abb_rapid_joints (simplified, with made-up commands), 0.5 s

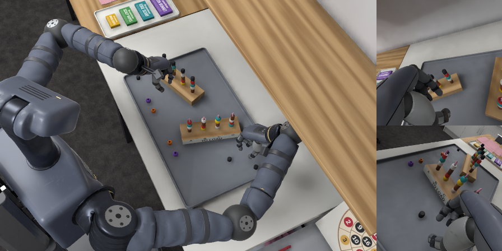R joints 66 35 -53 60 101 -96 -68, 573 -226 71, -19 0 -98, -5 100 1, 14, tips 15 26 125, 15 68 125, 7 44 74, -10 40 66, -21 39 59. L joints 84 39 -72 123 55 -96 91, 505 90 198, 4 -18 -98, -98 -18 -1, 14, tips 15 -26 124, 15 -68 126, 7 -43 74, -10 -40 66, -22 -39 59. Torso joints 630. Camera -8 -575 1301, 35 38 -85, 73 -68 -1
T_ROB_R: MoveAbsJ [65.6,34.8,-53.2,59.9,100.8,-96.4,-67.5], v10, fine, tool0;
T_ROB_R: g_MoveTo 14.3;
T_ROB_R: Set_thumb [15.0,26.4,124.6];
T_ROB_R: Set_index [14.9,67.7,125.2];
T_ROB_R: Set_middle [6.6,43.7,74.1];
T_ROB_R: Set_ring [-9.5,40.1,66.0];
T_ROB_R: Set_little [-21.3,39.1,59.4];
T_ROB_L: MoveAbsJ [83.9,38.6,-71.9,122.8,55.1,-95.8,90.8], v10, fine, tool0;
T_ROB_L: g_MoveTo 14.1;
T_ROB_L: Set_thumb [14.9,-26.2,124.0];
T_ROB_L: Set_index [15.2,-67.5,125.6];
T_ROB_L: Set_middle [6.6,-43.1,74.0];
T_ROB_L: Set_ring [-9.8,-40.1,65.9];
T_ROB_L: Set_little [-21.6,-39.1,59.4];
Set_torso [629.6];

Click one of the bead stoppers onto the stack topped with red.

T_ROB_R: MoveAbsJ [68.1,33.3,-53.7,47.4,98.8,-100.7,-79.0], v150, fine, tool0;
T_ROB_R: g_MoveTo 13.7;
T_ROB_R: Set_thumb [15.0,26.5,124.6];
T_ROB_R: Set_index [14.8,67.5,125.2];
T_ROB_R: Set_middle [6.6,43.8,74.3];
T_ROB_R: Set_ring [-9.5,40.1,66.1];
T_ROB_R: Set_little [-21.6,39.0,59.7];
T_ROB_L: g_MoveTo 13.6;
T_ROB_L: Set_thumb [14.9,-26.3,124.0];
T_ROB_L: Set_index [14.9,-66.8,125.6];
T_ROB_L: Set_middle [6.5,-42.8,73.5];
T_ROB_L: Set_ring [-9.9,-40.3,65.5];
T_ROB_L: Set_little [-21.4,-39.1,59.5];
